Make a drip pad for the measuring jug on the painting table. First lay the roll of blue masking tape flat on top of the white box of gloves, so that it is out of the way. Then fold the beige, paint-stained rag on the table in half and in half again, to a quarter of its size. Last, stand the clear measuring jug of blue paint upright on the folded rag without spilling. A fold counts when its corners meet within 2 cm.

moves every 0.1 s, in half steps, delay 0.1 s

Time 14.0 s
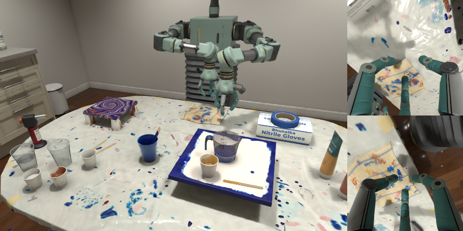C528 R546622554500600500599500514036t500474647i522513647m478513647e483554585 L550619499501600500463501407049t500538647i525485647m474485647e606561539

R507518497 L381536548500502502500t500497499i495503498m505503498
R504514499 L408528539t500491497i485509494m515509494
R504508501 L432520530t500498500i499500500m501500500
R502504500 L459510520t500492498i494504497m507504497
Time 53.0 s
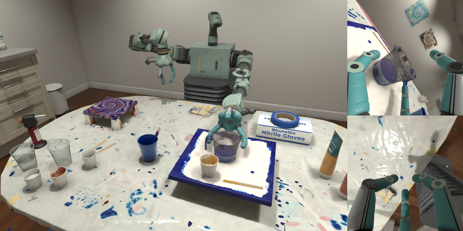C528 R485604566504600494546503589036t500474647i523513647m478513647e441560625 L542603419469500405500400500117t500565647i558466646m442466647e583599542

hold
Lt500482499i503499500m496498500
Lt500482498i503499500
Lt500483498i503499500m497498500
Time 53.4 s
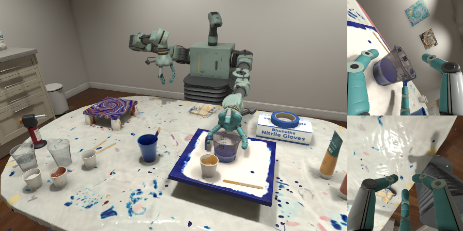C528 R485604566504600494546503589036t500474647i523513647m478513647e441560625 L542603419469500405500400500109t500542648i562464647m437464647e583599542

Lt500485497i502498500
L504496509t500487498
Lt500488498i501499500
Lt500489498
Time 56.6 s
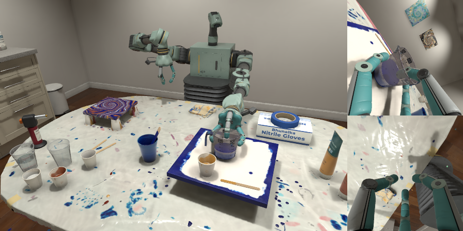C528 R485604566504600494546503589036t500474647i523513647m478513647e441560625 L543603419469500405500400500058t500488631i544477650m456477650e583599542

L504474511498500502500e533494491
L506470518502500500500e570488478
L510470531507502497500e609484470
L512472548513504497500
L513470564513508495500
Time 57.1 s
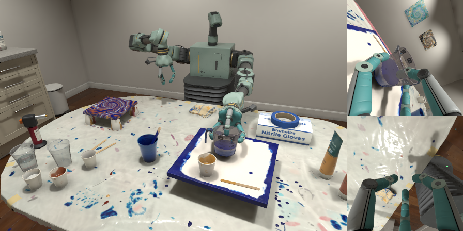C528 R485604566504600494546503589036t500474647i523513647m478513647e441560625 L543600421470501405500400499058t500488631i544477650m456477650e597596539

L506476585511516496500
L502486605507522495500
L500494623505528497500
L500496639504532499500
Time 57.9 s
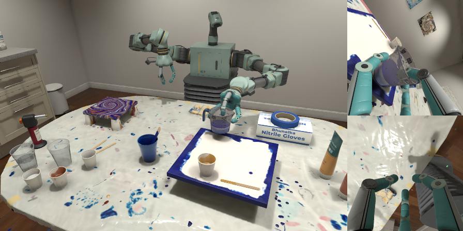C528 R486604566504600494546503589036t500474647i523513647m478513647e441560625 L544597454448509415495400493058t500488631i544477650m456477650e637593541

L496496659502538500500
L496496659502538500500
L496500659502538498500
L494506658502540498500
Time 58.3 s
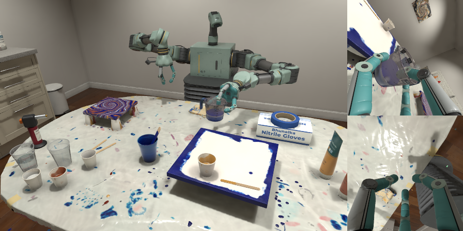C528 R486604566504600494546503589036t500474647i523513647m478513647e441560625 L543597478433510426493401493058t500488631i544477650m456477650e650592546

L492512658502540500500
L491520656500542500500
L489526653500542500500
L490528651500542500500
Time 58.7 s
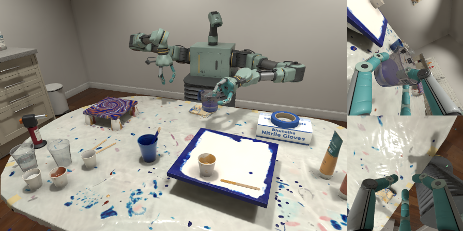C528 R486604566504600494546503589036t500474647i523513647m478513647e441560625 L541600502420511441491401493058t500488631i544477650m456477650e658594551

L490530651500542500500
L490530651500542500500
L491534637500538500500
L492542613500530500500
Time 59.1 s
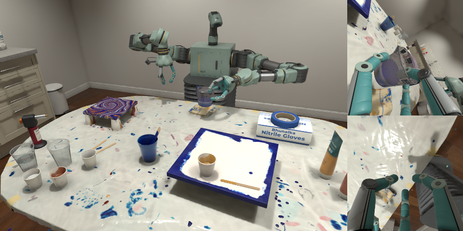C528 R486604566504600494546503589036t500474647i523513647m478513647e441560625 L539605525409511460490401495058t500488631i544477650m456477650e663597553

L493548578500522500500
L496548544
L498538520
L500524508
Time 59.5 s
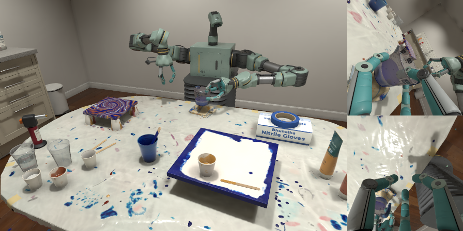C528 R485604566504600494546503589036t500474647i523513647m478513647e441560625 L538612537405511471489401497058t500488631i544477650m456477650e664603554

hold
hold
L500498502
hold
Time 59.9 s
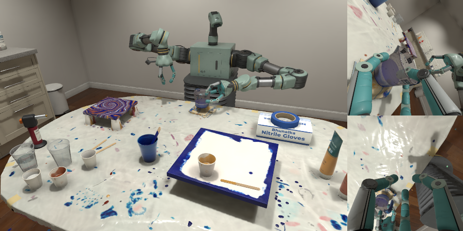C528 R486604566504600494546503589036t500474647i523513647m478513647e441560624 L538615538405511471489401497058t500488631i544477650m456477650e664604555

hold
L498516500500500502500
L497532497
L497542497
L498538498
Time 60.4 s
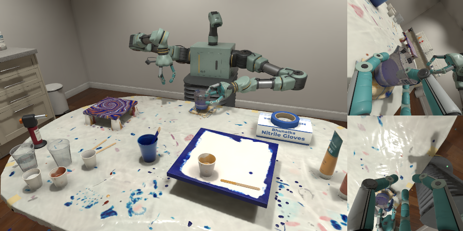C528 R486604566504600494546503589036t500474647i523513647m478513647e441560625 L537618537405511471490401497058t500488631i544477650m456477650e663607555

L498528500
L500518502
L500510502
L500506502
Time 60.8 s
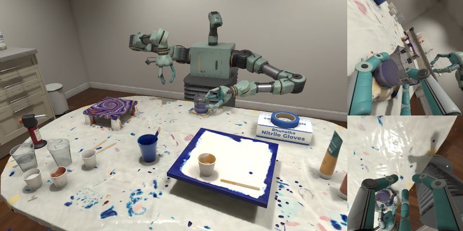C528 R486604566504600494546503589036t500474647i523513647m478513647e441560625 L537623537405511471490401497058t500488631i544477650m456477650e663611556

L500502502
hold
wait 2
L500500502500498500500
L500502502
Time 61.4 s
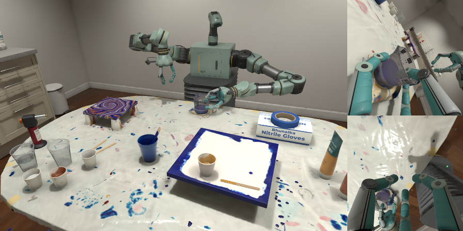C528 R485604566504600494546503589036t500474647i523513647m478513647e441560625 L537623537405511471490401497058t500488631i544477650m456477650e663611556

hold
hold
hold
Lt500508508i509495500m491495500
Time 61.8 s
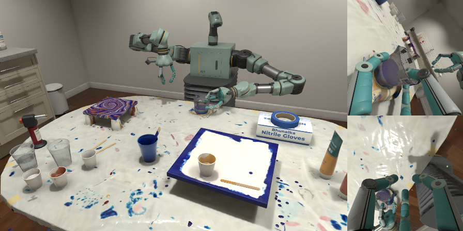C528 R486604566504600494546503589036t500474647i523513647m478513647e441560625 L537624537405511470490401497058t500488631i544478650m456478650e663612556

Lt500515512i511494499m489494499
Lt500511508i511494499m489494499
L500498502t500509504i510493498m490493498
Lt500510504i510492498m490492498
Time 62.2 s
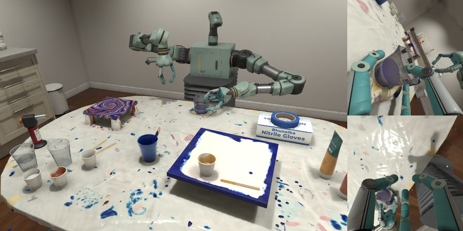C528 R485604566504600494546503589036t500474647i523513647m478513647e441560624 L537624537405511470490401497068t500501642i555472649m445471650e663612556

Lt500510504i508492498m492493498
Lt500511504m494495498
Lt500512504m498498499
Lt500512503i501499499
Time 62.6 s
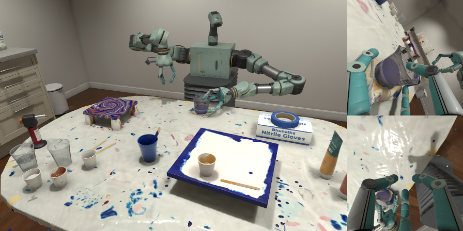C528 R486604566504600494546503589036t500474647i523513647m478513647e441560624 L537624537405511470490401497090t500515647i563464647m437464647e663612556

Lt500512502m500499499
Lt500512502
Lt500512502
Lt500512501
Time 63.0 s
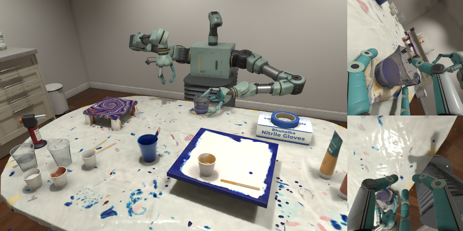C528 R486604566504600494546503589036t500474647i523513647m478513647e441560624 L537624537405511470490401497101t500530650i563464647m437463647e663612556

Lt500511500
L503496503t500511500
L521488509t500511499
L542478513t500511499
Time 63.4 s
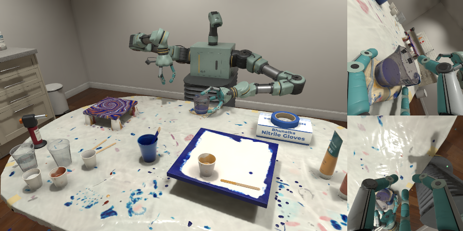C528 R485604566504600494546503589036t500474647i523513647m478513647e441560624 L538624537405511470490401497111t500544650i563464647m437463647e664612556

L566456518498500498500t500511499
L582436518t500511498
L581412512t500511498
L575398504500502500500t500509498
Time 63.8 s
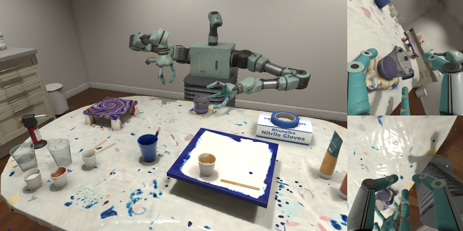C528 R486604566504600494546503589036t500474647i523513647m478513647e441560625 L548616539405512470489401497120t500558648i563464647m437463647e674603563

L560396497
L548406496t500503499
L538424496
L527442498500500500500
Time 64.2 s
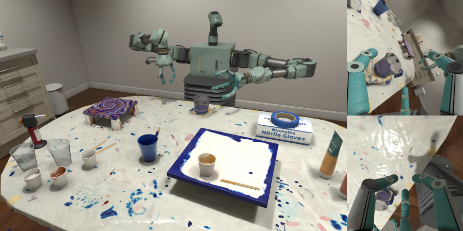C528 R486604566504600494546503589036t500474647i523513647m478513647e441560624 L557602539405511471489401497123t500563647i563464647m437463647e682592570

L517462498
hold
Lt500499500
hold
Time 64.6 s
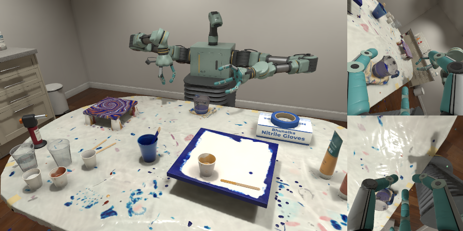C528 R486604566504600494546503589036t500474647i523513647m478513647e441560624 L559597538405511471489401497124t500563646i563464647m437463647e683588572

hold
hold
hold
L499498504
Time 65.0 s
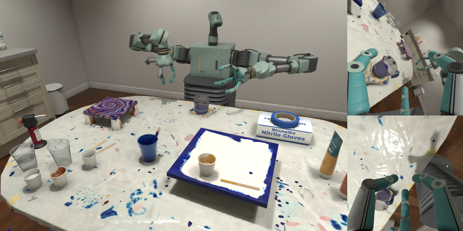C528 R486604566504600494546503589036t500474647i523513647m478513647e441560624 L559597538405511471489401497123t500563646i563464647m437463647e683588572

hold
hold
hold
hold
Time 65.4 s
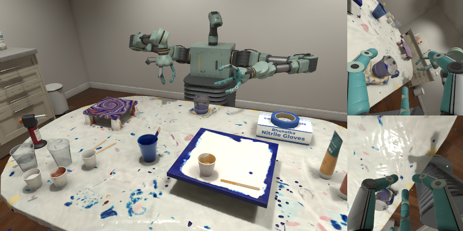C528 R486604566504600494546503589036t500474647i523513647m478513647e441560624 L559598538405511471489401497123t500562646i563464647m437463647e683589572

done
